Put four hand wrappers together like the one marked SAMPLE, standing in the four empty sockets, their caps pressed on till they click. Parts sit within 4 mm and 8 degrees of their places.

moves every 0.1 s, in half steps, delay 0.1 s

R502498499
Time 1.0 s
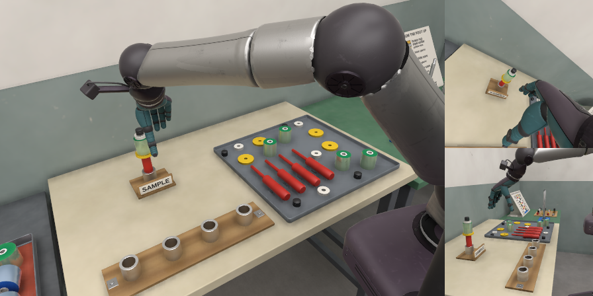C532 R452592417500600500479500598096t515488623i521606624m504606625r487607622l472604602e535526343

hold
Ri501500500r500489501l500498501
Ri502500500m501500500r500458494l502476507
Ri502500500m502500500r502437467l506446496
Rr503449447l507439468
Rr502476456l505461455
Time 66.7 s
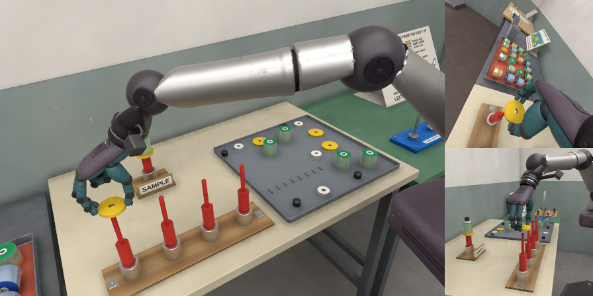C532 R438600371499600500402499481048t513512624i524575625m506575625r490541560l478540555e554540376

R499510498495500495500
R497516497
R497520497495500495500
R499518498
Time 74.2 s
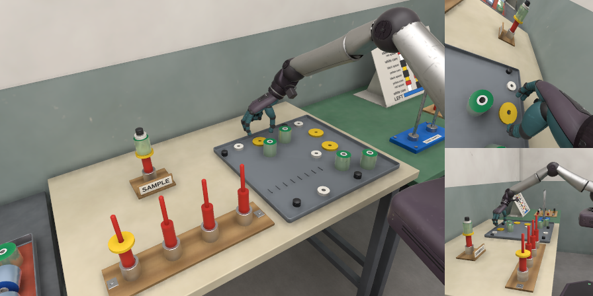C532 R523641504499600500400499497061t515509624i524584625m506585625r490540566l479539559e596548445

R502500499
R504506499
R505516497
R505530497
R503540497
R502540499
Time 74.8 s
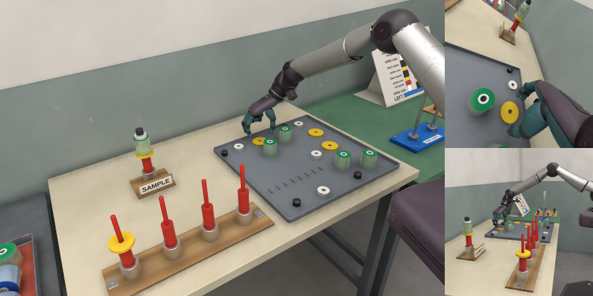C532 R523643504499600500400499497061t515509624i524584625m506585625r490540566l479539559e596549446

R502534499
R502524499
R502516499
hold
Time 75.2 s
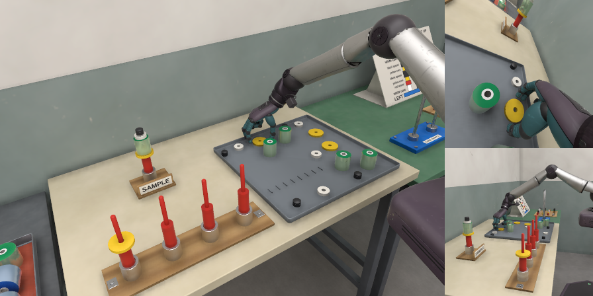C532 R523649504499600500400499497061t515509624i524584625m506585625r490540566l479539559e596552447

hold
hold
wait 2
Rt500506500i500495500m500495500
R501500498500498500500
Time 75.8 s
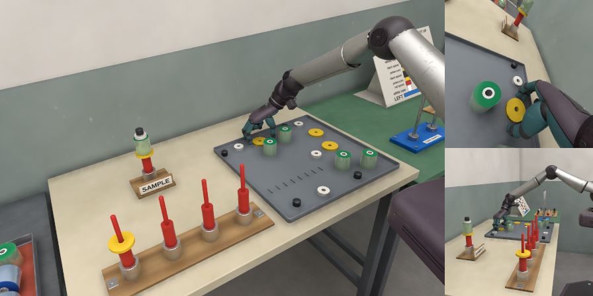C532 R523650504499600500400499497061t515509624i524584625m506585625r490540566l479539559e596553448

Ri500495500m500495500
Rt500505500i500495500m500495500
Ri500495500m500495500
R502500501500498500500t500504500i500495500m500495500
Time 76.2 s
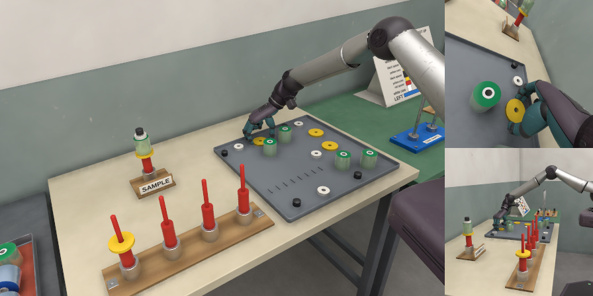C532 R523650504500600500400500496050t515513624i524578625m506579625r490540566l479539559e596553448

Rt500501500i500499500m500499500
R502502499t500505500i500499500m500499500r500500499l500500499
R502502499502498501500t500506500r500500497l501500498
R503500497i499498500m500498500l501500497
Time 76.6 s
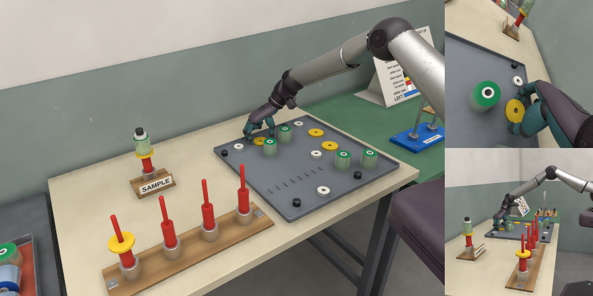C532 R523650504500600500400500495049t515513624i524577625m506577625r490540565l478539559e596553448

R501494498499498502500i499497500r500500497
R501482498499498502500
R501460496t500506499r500501498l500501498
R498436491
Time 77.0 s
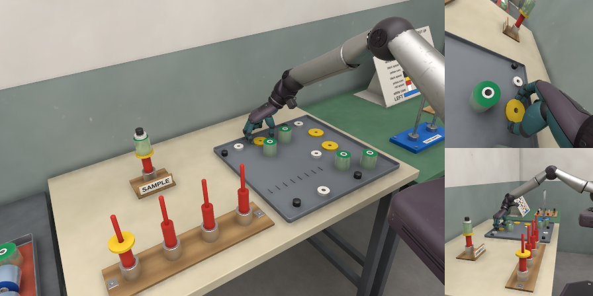C532 R523649504499600500400499494049t515514625i523577626m506577626r490540562l479539556e596553448

R490412475e495442465
R479394455500498500500
R463388428
R451390404
